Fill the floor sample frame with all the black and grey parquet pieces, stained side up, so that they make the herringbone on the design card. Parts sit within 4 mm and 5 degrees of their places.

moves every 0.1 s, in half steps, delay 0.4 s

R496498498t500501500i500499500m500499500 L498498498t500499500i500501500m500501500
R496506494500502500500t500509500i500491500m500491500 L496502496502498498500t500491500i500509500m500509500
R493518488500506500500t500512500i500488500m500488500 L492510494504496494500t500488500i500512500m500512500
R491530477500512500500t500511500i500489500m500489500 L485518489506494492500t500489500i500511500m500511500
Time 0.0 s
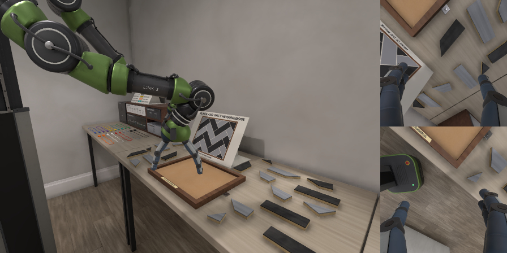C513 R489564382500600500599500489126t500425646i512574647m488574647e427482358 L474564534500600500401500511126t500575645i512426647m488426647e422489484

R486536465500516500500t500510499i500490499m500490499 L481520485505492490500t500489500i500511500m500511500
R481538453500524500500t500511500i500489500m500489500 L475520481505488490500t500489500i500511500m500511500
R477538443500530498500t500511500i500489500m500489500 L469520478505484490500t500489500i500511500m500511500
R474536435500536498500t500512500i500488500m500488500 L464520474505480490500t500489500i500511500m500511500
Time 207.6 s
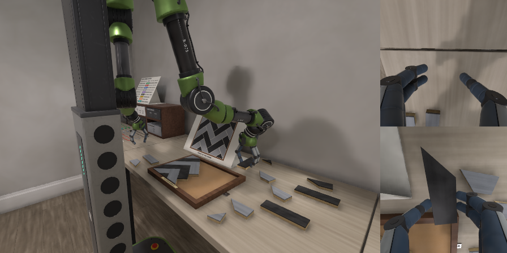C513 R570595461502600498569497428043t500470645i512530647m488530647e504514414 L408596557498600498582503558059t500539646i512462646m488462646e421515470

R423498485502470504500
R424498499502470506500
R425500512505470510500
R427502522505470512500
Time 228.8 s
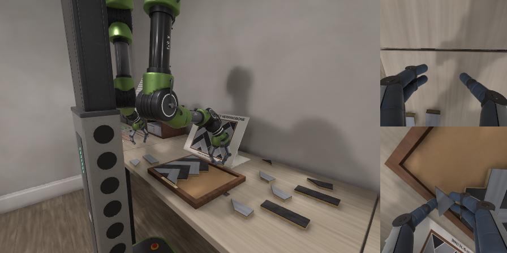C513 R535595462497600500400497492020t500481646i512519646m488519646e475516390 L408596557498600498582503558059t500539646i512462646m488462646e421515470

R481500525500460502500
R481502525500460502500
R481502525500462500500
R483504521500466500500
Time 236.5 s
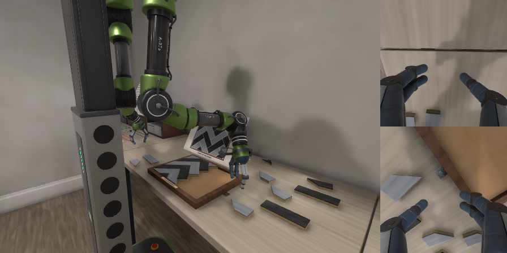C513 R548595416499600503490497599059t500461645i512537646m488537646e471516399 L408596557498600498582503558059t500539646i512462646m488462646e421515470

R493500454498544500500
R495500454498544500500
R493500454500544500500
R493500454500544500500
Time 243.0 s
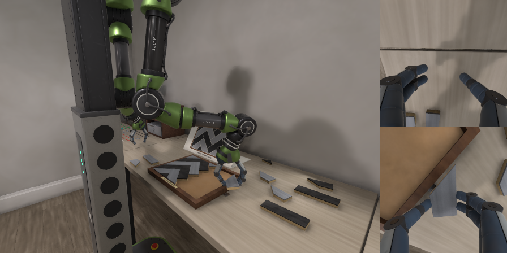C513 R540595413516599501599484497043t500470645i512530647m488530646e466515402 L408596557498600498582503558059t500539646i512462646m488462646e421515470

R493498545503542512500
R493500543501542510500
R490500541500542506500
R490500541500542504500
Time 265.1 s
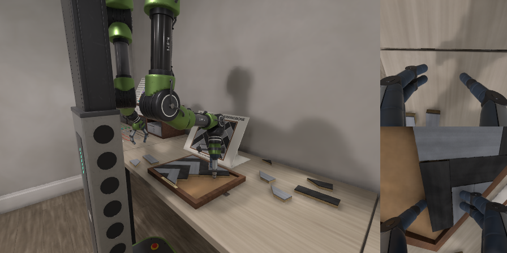C513 R528602453502597523508477597060t500460646i512538647m488537647e476516395 L408596557498600498582503558059t500539646i512462646m488462646e421515470

R498502502502500500500
Rt500503500
hold
hold
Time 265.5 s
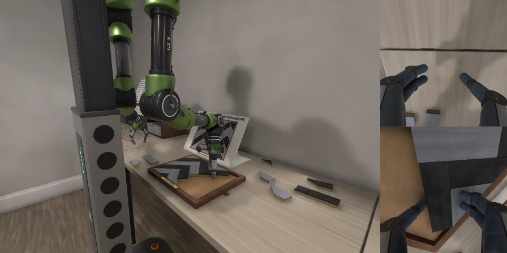C513 R527602454502597523508477597060t500460646i512538647m488537647e476516395 L408596557498600498582503558059t500539646i512462646m488462646e421515470

R498500498t500503499
R498496494
R498492494498500500500
R500486496492500500500
R502480500490504499500
R504476502490506497500t500499501
R506476502492512496500t500498501
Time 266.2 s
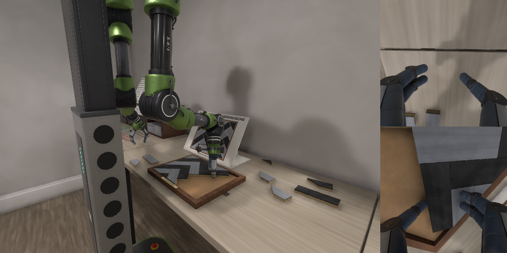C513 R527602453502597523508477597059t500462645i512538647m488537647e476516394 L408596557498600498582503558059t500539646i512462646m488462646e421515470

R510480501492518498500
R514486501494526498500
R518494503496534498500
R520498503500538498500
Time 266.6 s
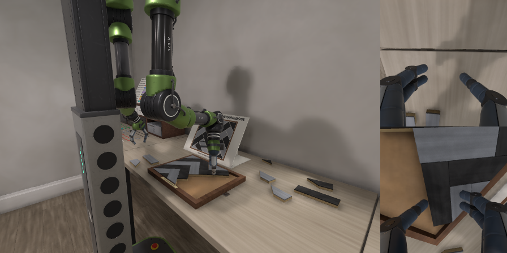C513 R527599453503598518509482598058t500463645i512538647m488537647e477516395 L408596557498600498582503558059t500539646i512462646m488462646e421515470

R522500501504542498500
R524500501506542498500
R524498501508544500500
R524498503508544502500
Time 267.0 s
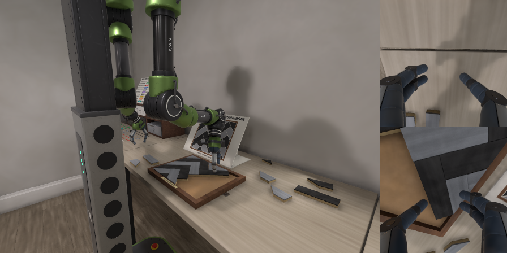C513 R530596454507599513526485595059t500461646i512538647m488537647e478517398 L408596557498600498582503558059t500539646i512462646m488462646e421515470

R524498503506544502500
R524498503504544502500
R524498503504544504500
R524498503504544504500
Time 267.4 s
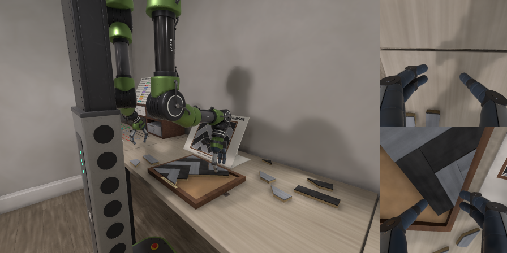C513 R535596454512598514550482585059t500461646i512538647m488537647e480517400 L408596557498600498582503558059t500539646i512462646m488462646e421515470

R522500503504542504500
R524500503502542504500
R524498503502542506500
R526498502500544508500
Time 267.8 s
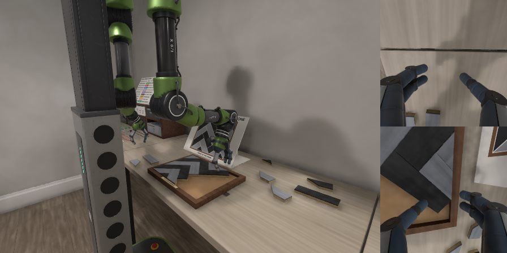C513 R539596455514598514569480570059t500461646i512538647m488537647e482517403 L408596557498600498582503558059t500539646i512462646m488462646e421515470

R524498505500544508500
R526498504498544508500
R524498505499544510500
R526498504497544510500
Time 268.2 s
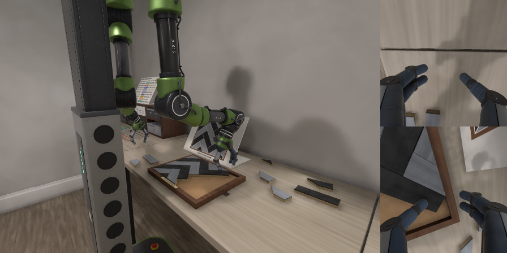C513 R544596456514598511587482546059t500461646i512538647m488537647e485517405 L408596557498600498582503558059t500539646i512462646m488462646e421515470

R526500502497544510500
R526500502497544510500
R526498502497544510500
R526498500497544510500
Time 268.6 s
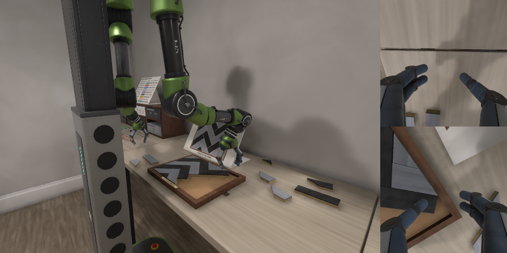C513 R548596456512599507596487524059t500461646i512538647m488537647e490517409 L408596557498600498582503558059t500539646i512462646m488462646e421515470

R528498502496544508500
R526500502498544504500
R526498502500542502500
R518500501500534500500
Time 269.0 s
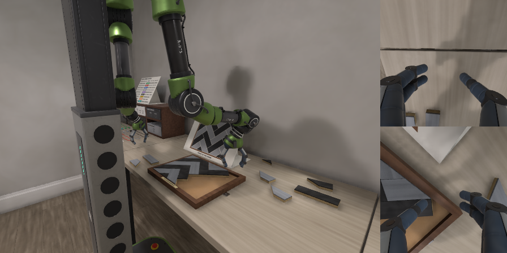C513 R553596457506600502600495494059t500461646i512538647m488537647e496516412 L408596557498600498582503558059t500539646i512462646m488462646e421515470

hold
hold
hold
R500498500500502500500
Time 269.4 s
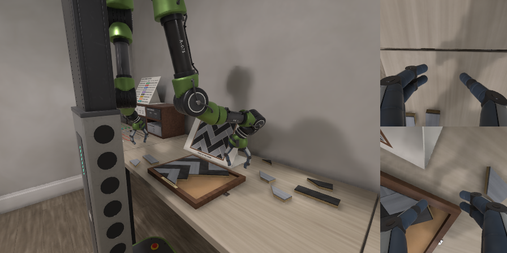C513 R558596458503600500595498467059t500461646i512538647m488537647e500515413 L408596557498600498582503558059t500539646i512462646m488462646e421515470

R508498500500516500500
R516498501500530500500
R524500503500540500500
R526500504500544500500
R526498504500544500500
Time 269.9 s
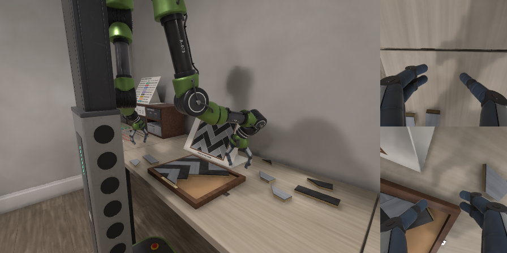C513 R559596458503600499592497462059t500461646i512538647m488537647e501515413 L408596557498600498582503558059t500539646i512462646m488462646e421515470

R524498503500544500500
R522498503502544500500
R522500501502544500500
R524500501502544498500
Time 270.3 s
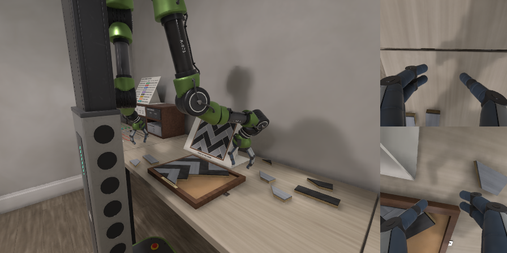C513 R563596458502600499582497443059t500461646i512538647m488537647e502515413 L408596557498600498582503558059t500539646i512462646m488462646e421515470

R524498501500544498500
R524498503500544500500
R524498503500544500500
R526498502500544500500
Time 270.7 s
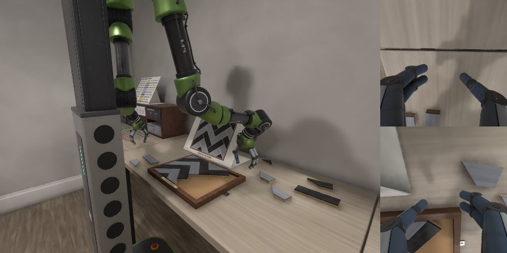C513 R568596459501600498564498423059t500461646i512538647m488537647e503515413 L408596557498600498582503558059t500539646i512462646m488462646e421515470

R524498503500544498500
R524498503500544498500
R522498503500544500500
R524498503500544500500
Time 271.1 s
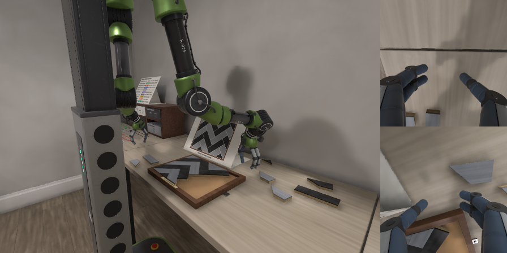C513 R572596460501600498544498410059t500461646i512538647m488537647e503515412 L408596557498600498582503558059t500539646i512462646m488462646e421515470

R524500503500544500500
R524500503500542498500
R524498505500542498500
R524498505502544498500
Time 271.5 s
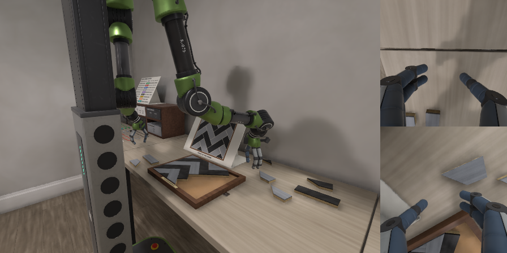C513 R576596460500600497518497402059t500461646i512538647m488537647e503515412 L408596557498600498582503558059t500539646i512462646m488462646e421515470

R524498503502544500500
R524500503500544500500
R526500502500544500500
R524500503500544500500
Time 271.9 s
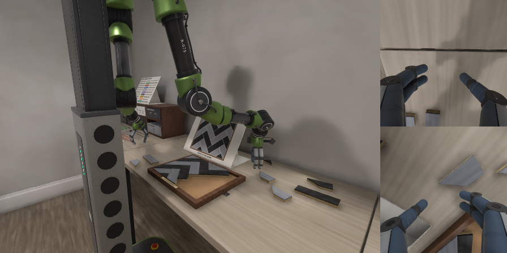C513 R581596461499600497488497401059t500461646i512538647m488537647e503515413 L408596557498600498582503558059t500539646i512462646m488462646e421515470

R524498503500544498500
R522498503500542498500
R522498503500540498500
R518498501500534500500
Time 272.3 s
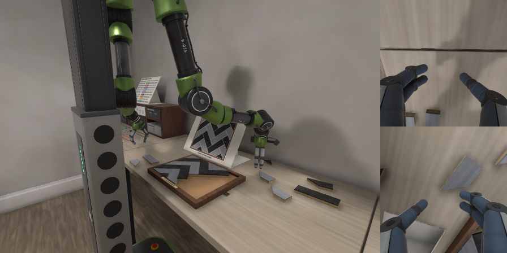C513 R585596462498600498464497407059t500461646i512538647m488537647e504514413 L408596557498600498582503558059t500539646i512462646m488462646e421515470

R514498501500528500500
R510498501500522500500
R506498500500514500500
R504498500500508498500
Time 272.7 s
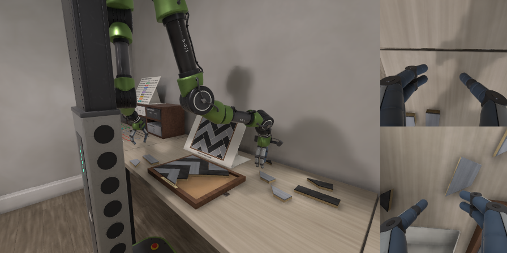C513 R590596462498600498438498421059t500461646i512538647m488537647e506514414 L408596557498600498582503558059t500539646i512462646m488462646e421515470

hold
hold
hold
hold
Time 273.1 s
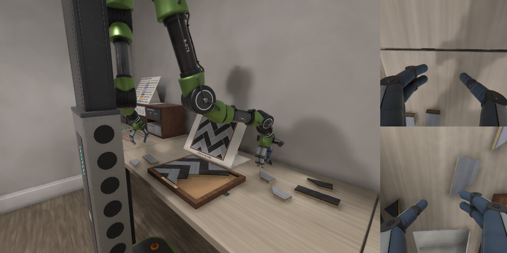C513 R593596463497600499427497431059t500461646i512538647m488537647e507513415 L408596557498600498582503558059t500539646i512462646m488462646e421515470

B499494500
B497482500
B495469500
B494458500
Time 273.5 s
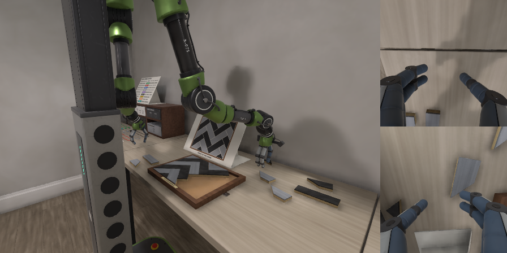C513 R593596463498600499426498432059t500461646i512538647m488537647e507514415 L408596557498600498582503558059t500539646i512462646m488462646e421515470

B493449500
B492443500
B491439500
B491438500
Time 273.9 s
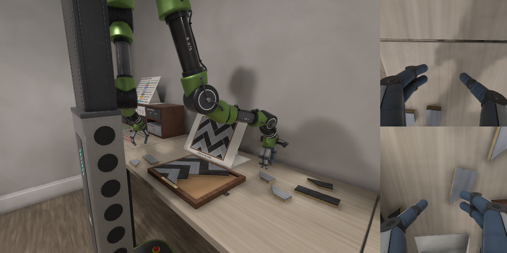C513 R596596458499600498426498432059t500461646i512538647m488537647e510514409 L411597552498600497582503558059t500539646i512462646m488462646e425515464

B491441501
B492446500
B493453500
B495462500
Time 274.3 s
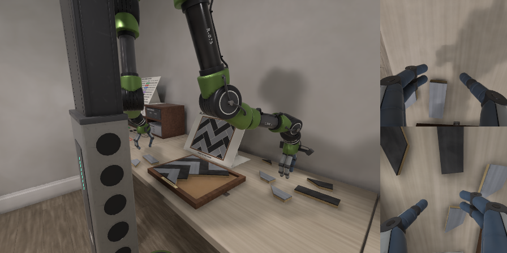C513 R611596433498600499426498432059t500461646i512538647m488537647e522513389 L425596527497600498582503558059t500539646i512462646m488462646e437515443

B496473500
B498486500
hold
hold
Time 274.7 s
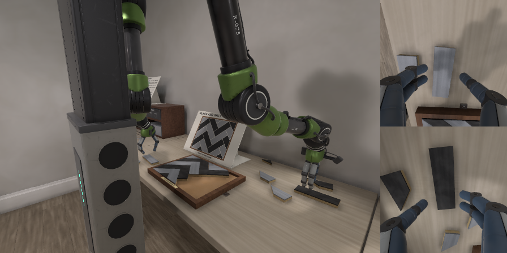C513 R622596414498600499426498432059t500461646i512538647m488537647e534514369 L437596508497600498581503558059t500539646i512462646m488462646e449515423

hold
hold
hold
hold
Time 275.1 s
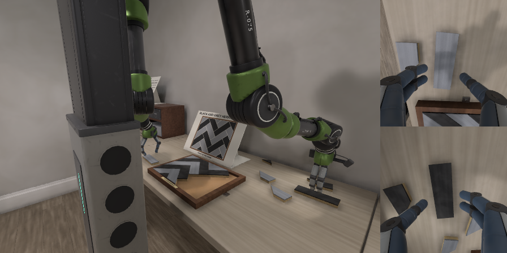C513 R625596409498600499426498432059t500461646i512538647m488537647e538514363 L440596503497600498581503558059t500539646i512462646m488462646e453515417

hold
hold
hold
hold
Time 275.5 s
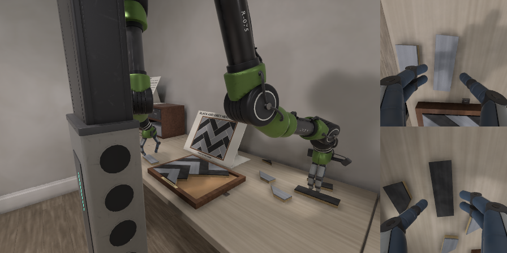C513 R624596410498600499427498432059t500461646i512538647m488537647e538514363 L439596504498600498581503558059t500539646i512462646m488462646e452515417

hold
L498500498
L498508498
L498520500
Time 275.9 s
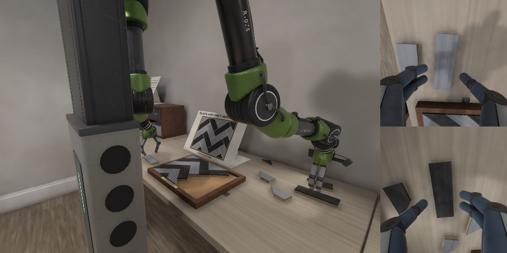C513 R624596410498600499427498432059t500461646i512538647m488537647e538514363 L439596504498600498581503558059t500539646i512462646m488462646e453515417

L496534502
L498544502
L498544500
L500536498
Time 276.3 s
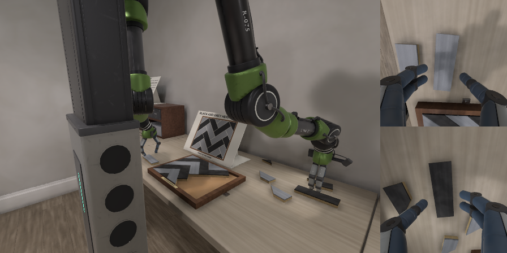C513 R624596410498600499427498432059t500461646i512538647m488537647e538514363 L439597504498600498581503558059t500539646i512462646m488462646e452515417

hold
hold
hold
L498500498
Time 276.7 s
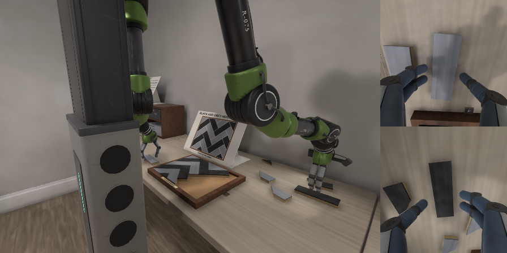C513 R624596410498600499427498432059t500461646i512538647m488537647e538514363 L439604504498600498582503558059t500539646i512462646m488462646e452515420

hold
Lt500495499i500505500m500505500
hold
Lt500495500i500505500m500505500
Lt500495500i500505500m500505500
Lt500495500i500505500m500505500
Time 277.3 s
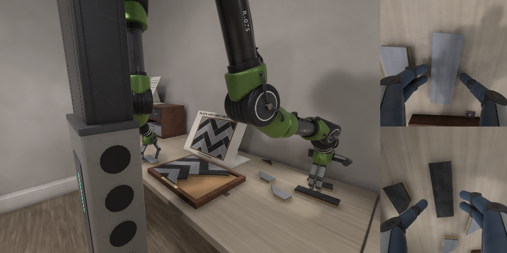C513 R624596410498600499427498432059t500461646i512538647m488537647e538514363 L439606504498600498582503558059t500539646i512462646m488462646e451515420

Lt500495500i500505500m500505500
Lt500499500i500501500m500501500
Lt500497499i500502499m500502499
Lt500493498i500505499m500505499
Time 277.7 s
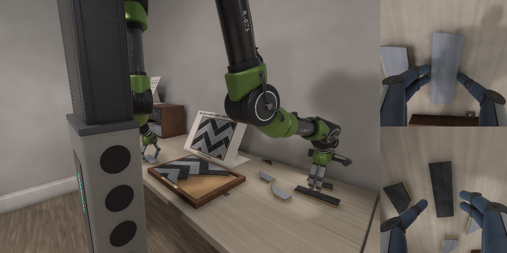C513 R624596410498600499427498432059t500461646i512538647m488537647e538514363 L439606504498600498581503558048t500533646i512468647m488468647e451515421

Lt500491498i500507499m500507499
Li500507499
Lm500507499
hold
Lt500491498
hold
hold
hold
L500500500
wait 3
L500494498502500500500
L498486498
L498472498
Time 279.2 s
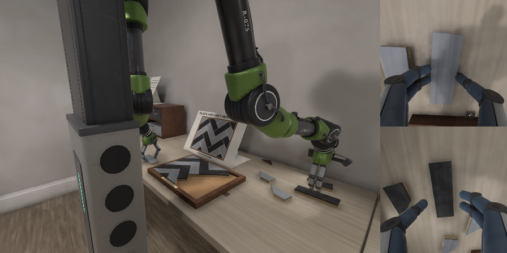C513 R624596410498600499427498432059t500461646i512538647m488537647e538514363 L439606504497600498581503558043t500530645i512470647m488470647e451515421

L498462498
L506456498500504500500
L514458497500508500500
L526464496500514500500
L538474496500520500500
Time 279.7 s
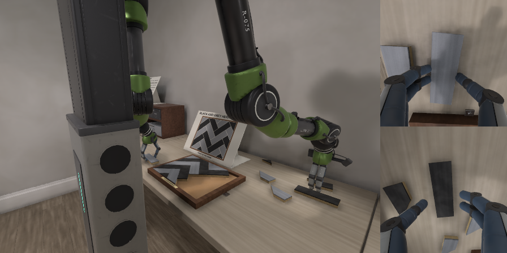C513 R624596410498600499427498432059t500461646i512538647m488537647e538514363 L439604504497600499581503558043t500530645i512470647m488470647e452515419

L552484493500528498500
L560492492500534498500
L566496490500538498500
L569498488500540500500
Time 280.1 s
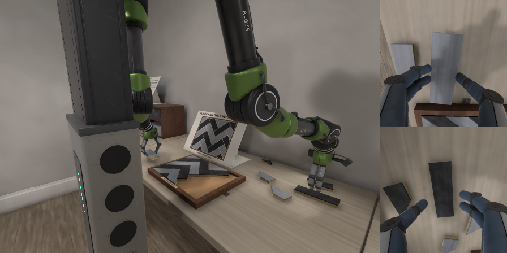C513 R624596410498600499426498432059t500461646i512538647m488537647e538514363 L441597504497600499584503554043t500530645i512470647m488470647e452515417

L569498486500542500500
L569498484500542500500
L567498480500542498500
L567498476500542498500
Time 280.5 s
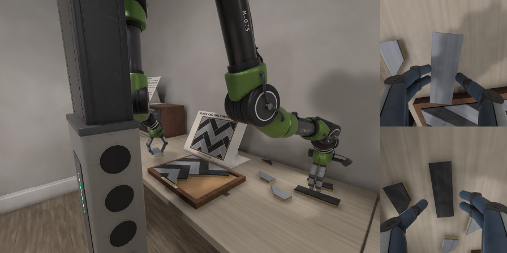C513 R624596410498600499427498432059t500461646i512538647m488537647e538514363 L450595503497600499592503540043t500530645i512470647m488470647e449514415

L565496474500542498500
L563498474500542498500
L559500474500542498500
L556502473500542498500
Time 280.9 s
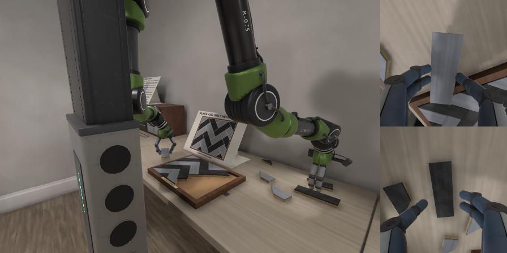C513 R624596410498600499427498432059t500461646i512538647m488537647e538514363 L462595501496600500599504516043t500530645i512470647m488470647e445514415

L556500469500542498500
L556498465500542498500
L552498461498542500500
L550500461500542500500
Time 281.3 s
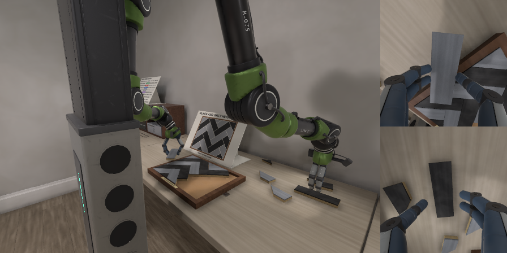C513 R624596410498600499426498432059t500461646i512538647m488537647e538514363 L475595496497600501599504486043t500530645i512470647m488470647e441515417

L548500459498542500500
L548500457500542498500
L545498453498542498500
L543498451500542498500
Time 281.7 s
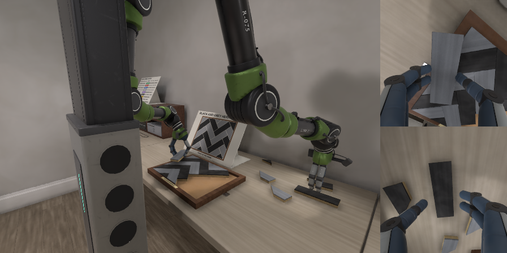C513 R624596410498600499427498432059t500461646i512538647m488537647e538514363 L484595491497600502593503464043t500530645i512470647m488470647e438515419

L539498450500542498500
L537498450500542500500
L535498448500542500500
L535498444500542502500
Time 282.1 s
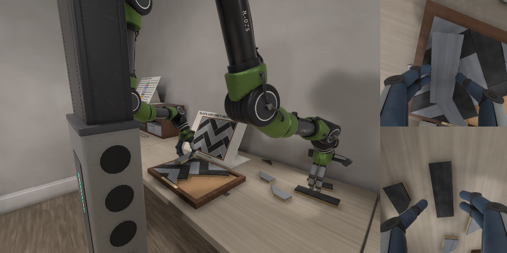C513 R624596410498600499427498432059t500461646i512538647m488537647e538514363 L494595482497600503579504438043t500530645i512470647m488470647e436515423

L532498440502540502500
L532498438506542504500
L530498434508542504500
L528500432510542503500
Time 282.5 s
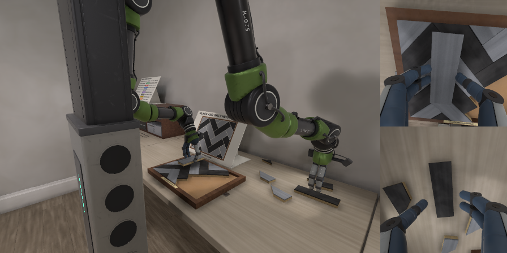C513 R624596410498600499427498432059t500461646i512538647m488537647e538514363 L501595474498600504560504420043t500530645i512470647m488470647e434516426

L526500430512542503500
L524500430512542503500
L522502429512540501500
L518504429512538501500t500492499i500507498m500508498
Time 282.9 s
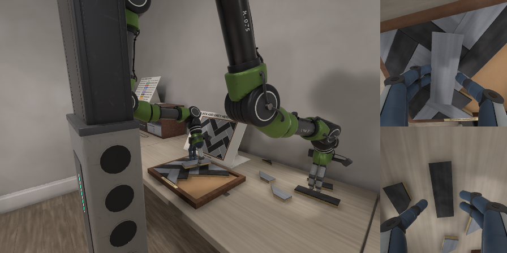C513 R624596410498600499427498432059t500461646i512538647m488537647e538514363 L507595463497600508537509408043t500530645i512470647m488470647e433516429

L512506437512532499500
L509504445510528499500
L504504460506520500500
L502504472502514500500
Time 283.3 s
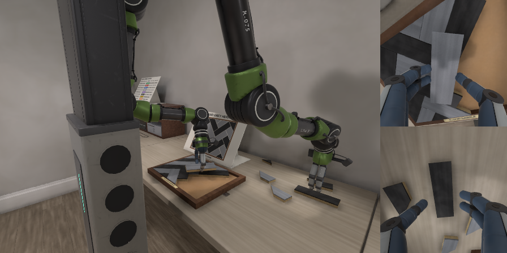C513 R624596410498600499427498432059t500461646i512538647m488537647e538514363 L512595451498599517512517402043t500530645i512470647m488470647e431516433

hold
hold
L500500498
hold
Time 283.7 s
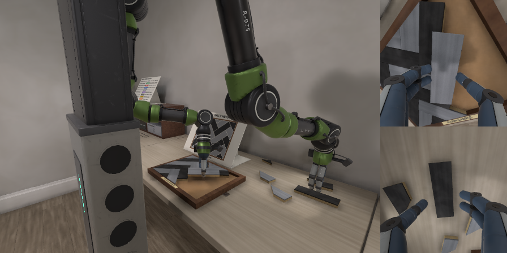C513 R624596410498600499427498432059t500461646i512538647m488537647e538514363 L514596441501597524494524403043t500531645i512471646m488471646e431516436

hold
hold
L496502498
L494508498
L494516498
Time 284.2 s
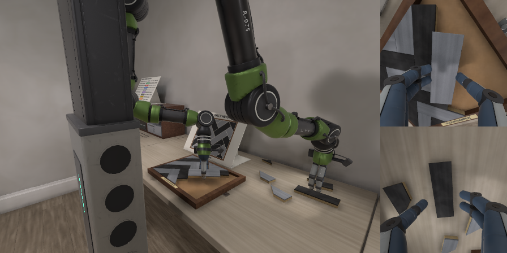C513 R624596410498600499427498432059t500461646i512538647m488537647e538514363 L515597439502597524492524403043t500531645i512471646m488471646e432516436

L496520500502502500500
L498520500
L498516500
hold
hold
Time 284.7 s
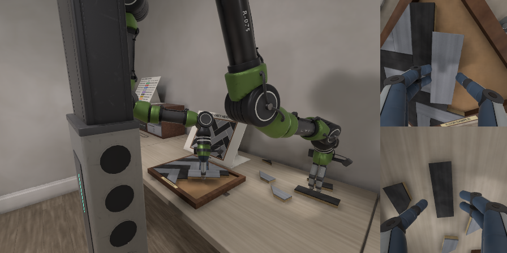C513 R624596410498600499427498432059t500461646i512538647m488537647e538514363 L514598439502597524492524403043t500531645i512471646m488471646e432516436

hold
Lt500493498i500505499m500505499
Lt500498500i500502500m500502500
Lt500501500i500499500m500499500
